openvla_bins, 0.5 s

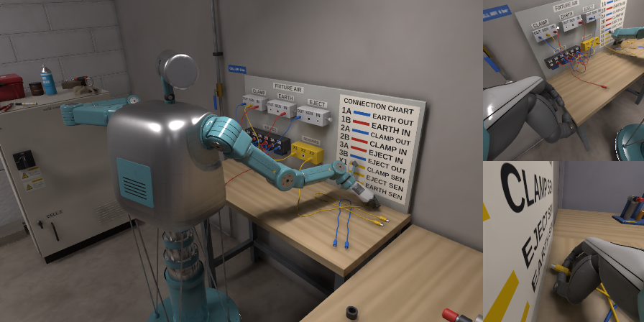R 559 188 1422, 59 62 51, 36 37 -86, 2, tips 18 34 106, 18 58 108, 7 45 63. L -387 -122 1693, 27 96 3, -87 25 -43, 8, tips 18 -30 107, 18 -63 108, 6 -43 74. Base. Camera 790, -6 -91 -41

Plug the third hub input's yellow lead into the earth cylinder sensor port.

94 105 103 139 135 100 0 128 125 129 128 131 130 128 128 128 128 128 128 128 128 128 22 128 128 128 128 128 128 128 128 128 128 128 128
